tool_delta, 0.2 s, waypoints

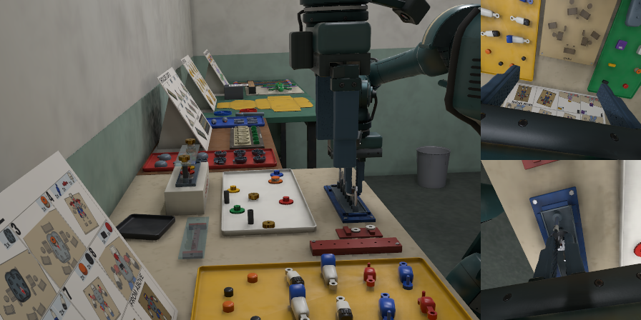R 241 366 1095, 0 100 0, -100 0 -1, 12. L 94 124 527, 0 100 0, -1 0 -100, 110. Base. Camera 429, -1 26 97, 100 4 0

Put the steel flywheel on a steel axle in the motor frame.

R500501503500500500488 L500500500 B500500500
